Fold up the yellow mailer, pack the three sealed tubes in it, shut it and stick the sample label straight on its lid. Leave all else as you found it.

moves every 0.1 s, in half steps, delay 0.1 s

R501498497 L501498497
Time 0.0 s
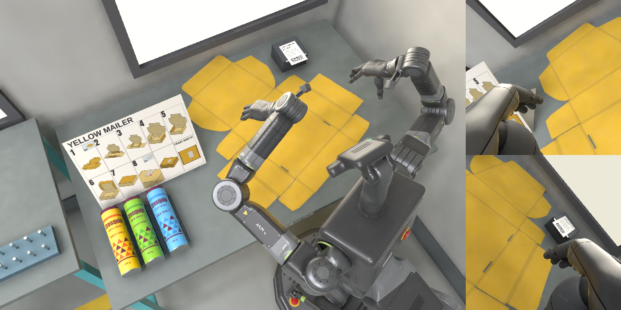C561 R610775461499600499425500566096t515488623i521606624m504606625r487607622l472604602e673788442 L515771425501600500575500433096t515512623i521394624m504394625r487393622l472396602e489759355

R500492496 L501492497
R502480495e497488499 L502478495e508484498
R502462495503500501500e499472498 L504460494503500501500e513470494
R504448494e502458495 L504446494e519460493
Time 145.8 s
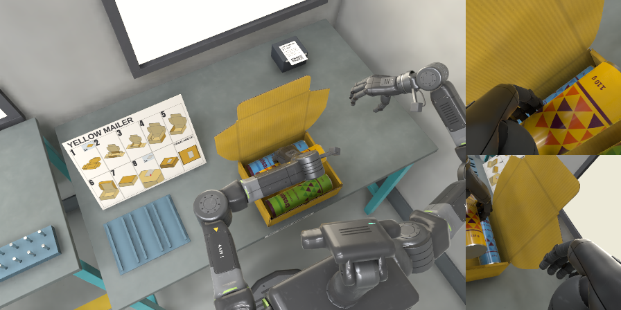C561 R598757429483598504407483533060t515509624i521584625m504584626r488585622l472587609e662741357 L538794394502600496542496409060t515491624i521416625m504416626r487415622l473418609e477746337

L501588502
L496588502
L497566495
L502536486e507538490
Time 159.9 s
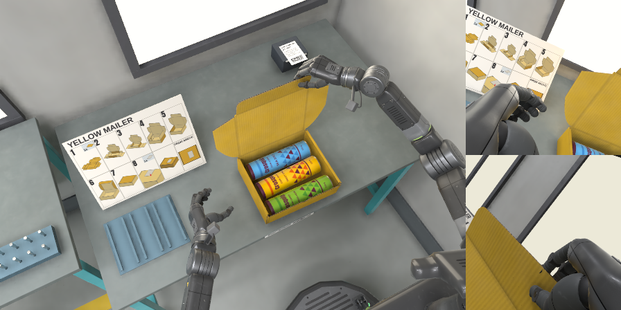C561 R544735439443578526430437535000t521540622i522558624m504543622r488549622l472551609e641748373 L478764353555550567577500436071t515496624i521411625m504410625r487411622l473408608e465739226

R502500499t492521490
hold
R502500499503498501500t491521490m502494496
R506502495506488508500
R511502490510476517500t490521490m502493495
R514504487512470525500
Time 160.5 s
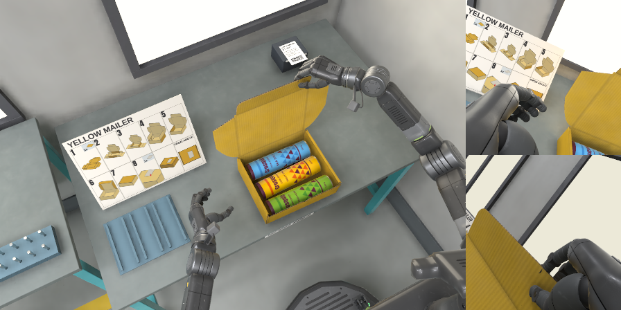C561 R544735438439576525431435531000t521540622i522558624m504543622r488549622l472551609e642748373 L478764353555550567577500436071t515496624i521411625m504410625r487411622l473408608e465739226

R514504487513468527500
R513506485513466527500t488521490
R513506485513466529500
R513510481516468530500
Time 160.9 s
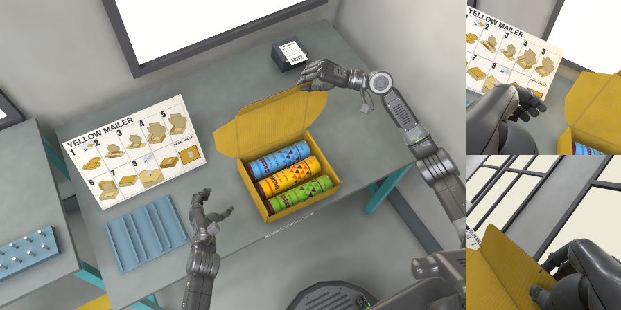C561 R546736435424563515438422512000t521540622i522559625m505541620r488549622l472551609e641756371 L478764354555550567577500436071t515496624i521411625m504410625r487411622l473408608e465739226

R515516475519472531500t487519490i498483493m501496497
R517520475521472530500
R517524475521472530500t486518491i499480491m501496498
R514532478523476531500t486516492i500477490
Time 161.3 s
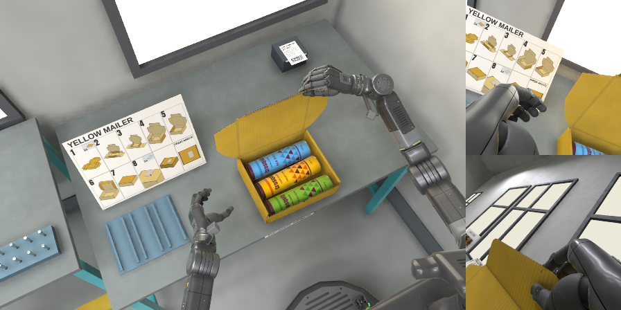C561 R547737431411546506454412492000t521543621i519561626m504541620r488549622l472551609e636762368 L478764353555550567577500436071t515496624i521411625m504410625r487411622l473408608e465739226

R511542482525480530500
R508552485525484530500t486514493i500477490m501493496
R506562489526486528500t487513493i500476489m502491494
R504570494525496526500i499477490
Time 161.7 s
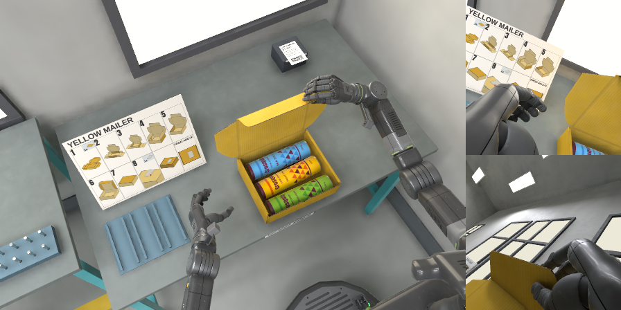C561 R549743427403525502475407472000t521543621i523560626m504545623r488549622l472551609e631765366 L479764353555550567577500436071t515496624i521411625m504410625r487411622l473408608e465739226

R501572497524508524500t487516491i496483492m502487491
R501556497517510517500t488519491i497488495m502485490
R502530499i497492496m502482488
Rm503480487r501495497
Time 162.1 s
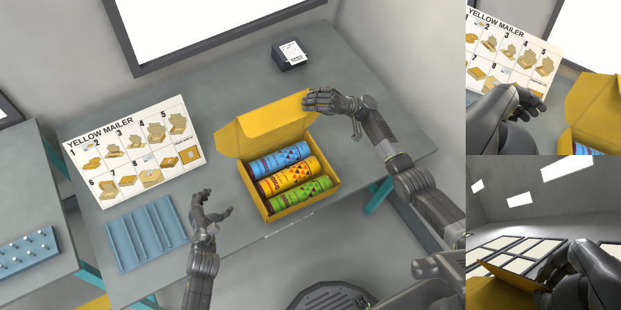C561 R549752427401510509488410459000t513538623i521552623m503551625r487550622l472551609e627768364 L478764353555550567577500436071t515496624i521411625m504410625r487411622l473408608e465740226

hold
hold
Rt497513495i500496499m501488493r500497499
Rt500502499i500499500m501498499r500500501
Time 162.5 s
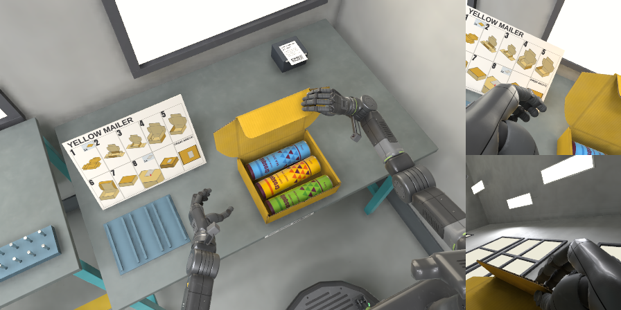C561 R549753427401510508488410459000t512538623i520552623m505551625r488549622l472551609e626767364 L478764353555550567577500436071t515496624i521411625m504410625r487411622l473408608e465739227

R503508501t500499500i500501500m499501500r500501500l500501500
Rt500499500i500502500m497501500r500502500l500502500
Rt500498500i500502500m499501500r500502500l500503500
Rt500497500i500502500m500501499r500502499l500503500
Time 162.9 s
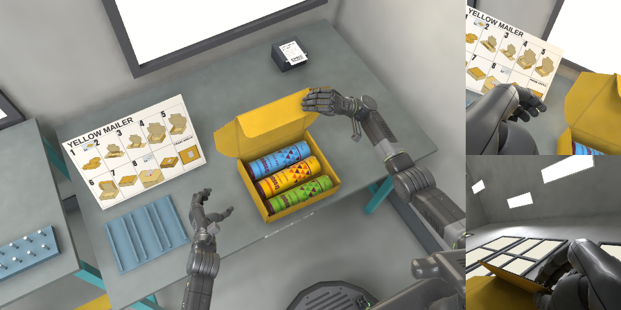C561 R549753427401510508487410459004t512536623i520555623m504555627r487553623l473553609e626768364 L479764354555550567577500436071t515496624i521411625m504410625r487411622l473408608e465739227

Rt501492500i500509500m500507498r501509499l500509500
Rt502487501i500517501m500514499r501517498l500519500
Rt502483501i500523501m500521498r501525499l499519501
Rt502481501i501530499m500523497r500522500l500521500
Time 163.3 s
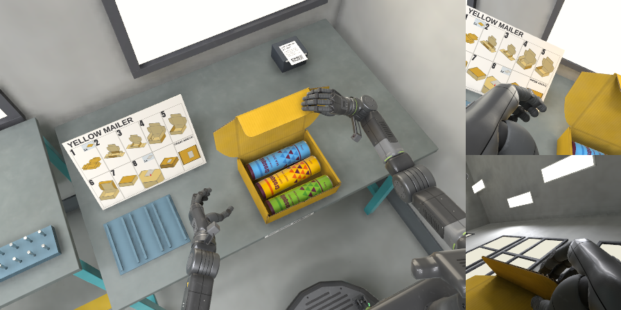C561 R549754427401511508487410459032t514524624i520573625m504569625r488569621l472570609e626768364 L478764354555550567577500436071t515496624i521411625m504410625r487411622l473408608e465739226

Rt501485500i501528497m500525496r500513500l500514500
Rt501491500i501521497m500511500r500508500l501509500
Rm500501502r500504500l501505500
Ri500502501m500495503l500504500
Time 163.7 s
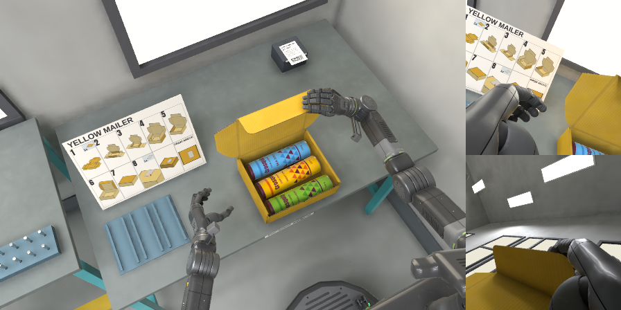C561 R549754427401511508487410460071t515510624i521602622m504590623r488584621l473584610e626768364 L478764354555550567577500436071t515496624i521411625m504410625r487411622l473408608e465739226

R513488500498498496500i500496502
R537466505490490489500i500488503m500496501
R566448509485484483500i500486502m500496500
R592444512485482476500i500488502m500498500
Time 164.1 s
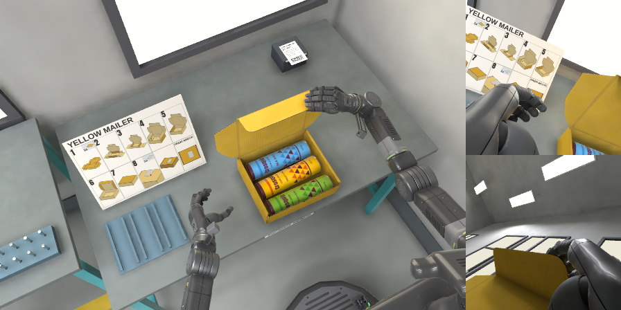C561 R553750428401516503484409463066t515509624i521596624m504585625r488585622l473587609e628767365 L478764353555550567577500436071t515496624i521411625m504410625r487411622l473408608e465739226

R602452515485486472500i500494501
R601456517484490470500m500501500
R582466515481498474500i500499500e560472514
R554480512473506484500i500498500e553504500
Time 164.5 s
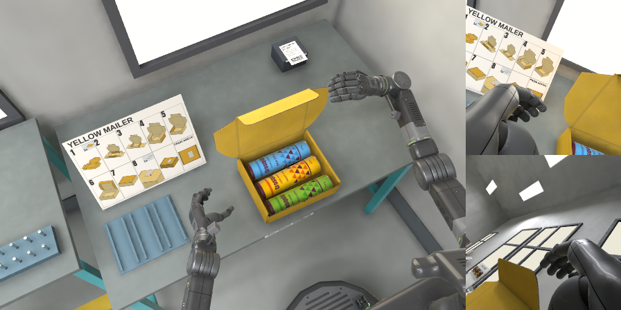C561 R574742431407536492467409473061t515509624i521587625m504584625r488585622l473587609e643758370 L479764354555550567577500436071t515496624i521411625m504410625r487411622l473408608e465739226

R533496509466514494500i500497500
R522502510463518497500
R523500511463520497500
R522500510463520497500
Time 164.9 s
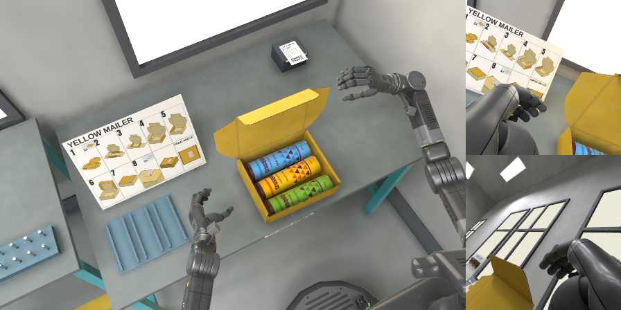C561 R578742433408538493462408495060t515509624i521584625m504584625r488585622l473587609e649764368 L479764354555550567577500436071t515496624i521411625m504410625r487411622l473408608e465739226

R522500510464522499500
R521500508464522499500
R523500507464520499500
R521502508463520497500
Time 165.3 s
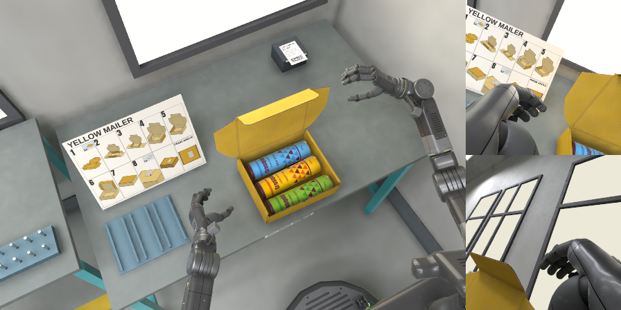C561 R583743435408538497462412528060t515509624i521584625m504584625r488585622l473587609e659772363 L479764354555550567577500436071t515496624i521411625m504410625r487411622l473408608e465739226

R522500510465520496500
R522500510463520497500
R521498508463520497500
R521498508463520497500e555486490
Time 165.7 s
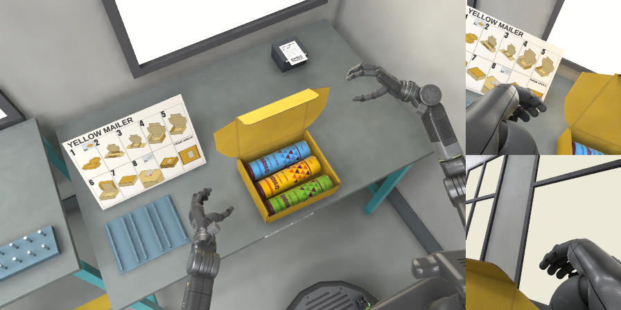C561 R587743437408540499465421551060t515509624i521584625m504584625r488585622l473587609e665774361 L479764354555550567577500436071t515496624i521411625m504410625r487411622l473408608e465739226

R521498508465520496500e558476491
R521500508463520497500e557470494
R521500508463520497500
R521500508463520497500
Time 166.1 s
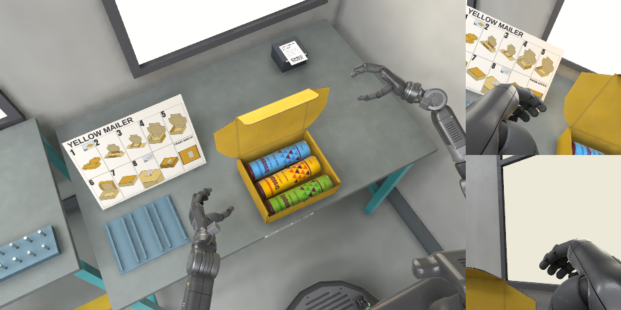C561 R591744439409542501472437573060t515509624i521584625m504584625r488585622l473587609e676770359 L479764354555550567577500436071t515496624i521411625m504410625r487411622l473408608e465739226

R521498508463520497500
R521496508463520497500
R521498508463520497500
R521498508463520497500
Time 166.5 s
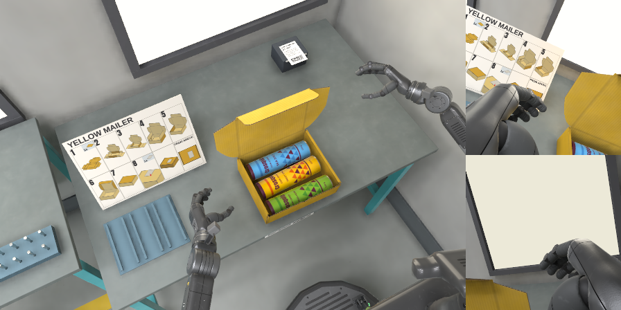C561 R595744440411545503482459589060t515509624i521584625m504584625r488585622l473587609e685761359 L479764354555550567577500436071t515496624i521411625m504410625r487411622l473408608e465739226

R519498509463520497500
R520498510463520497500
R519498509463520497500
R519500509463520497500
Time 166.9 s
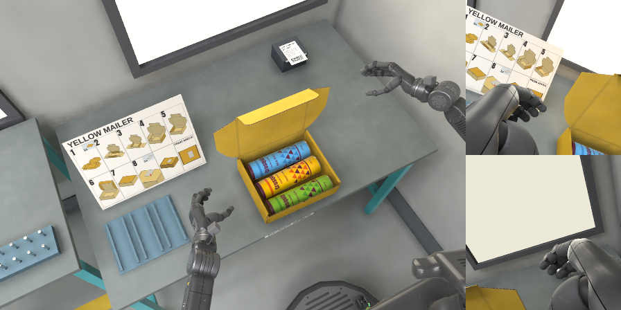C561 R599744442412547504495482598060t515509624i521584625m504584625r488585622l473587609e689755359 L479764354555550567577500436071t515496624i521411625m504410625r487411622l473408608e465739226

R517498508470518496500
R511498504481510498500
hold
hold
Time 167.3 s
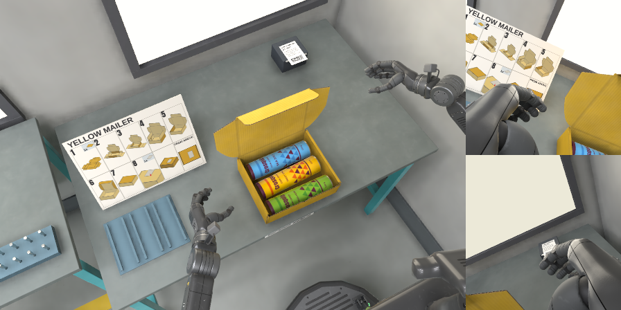C561 R602745443413549504504500600060t515509624i521584625m504584625r488585622l473587609e688751361 L479764354555550567577500436071t515496624i521411625m504410625r487411622l473408608e465739226

hold
hold
R499498498
hold
R499498498
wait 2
R465512501500500496500 L492486545498500501500t500495500i500504500m500505500r500504500l500504501
R429528504500500491500 L488476592497500504500t500494500i500505500l500505501
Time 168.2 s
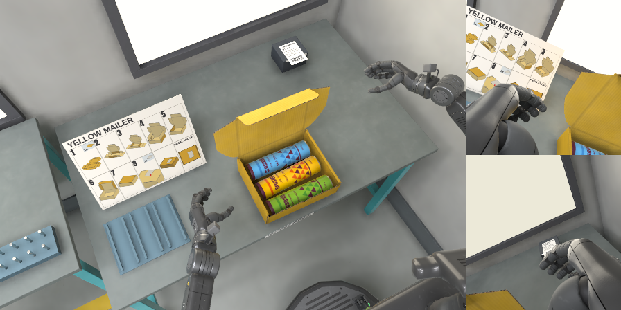C561 R601745443413549504504500600060t515509624i521584625m504584625r488585622l473587609e688751361 L479764354555550567577500436070t515496624i521411625m504410625r487411622l473409608e465739226

R402540508499500489500 L484470622495502504500t500498500i500501500m499500500
R407542508499502489500 L481474621494500505500t500491500i500504500m500502500
R419538502500502491500e444506522 L481470619494500505500t500499500i500501500e507510629
R434534500 L481468615495500504500t500494500i500504500e515498627
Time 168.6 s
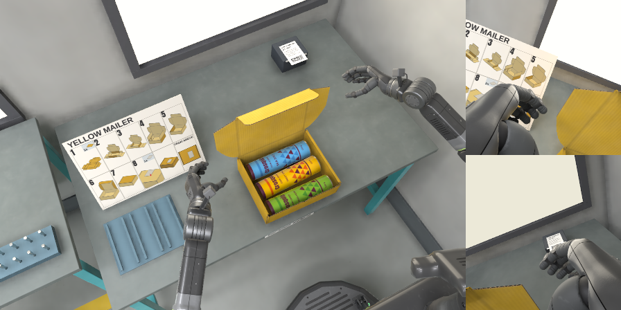C561 R583753445417556504504500600060t515509624i521584625m504584625r488585622l473587609e676753366 L475759377555554564576500435059t515489624i521415625m504414625r487414622l473413609e464746248

R445534499 L485470611495500504500t500503500i500499500m500501500e523492621
R447536500 L493480605i500499500e531492614
R449538499 L513506584497498504500
R453532500 L530530563499498503500
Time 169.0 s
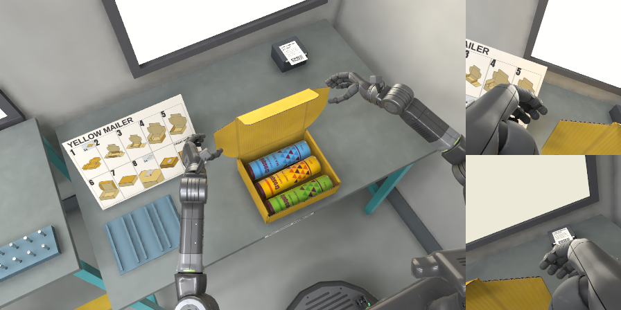C561 R572760445418557504505500600060t515509624i521584625m504584625r488585622l473587609e668755368 L473755399554556562576499435059t515490624i521416625m504415625r487414622l473413609e468745272

R470520496 L542544549
L542540542
L528524527
L513508509
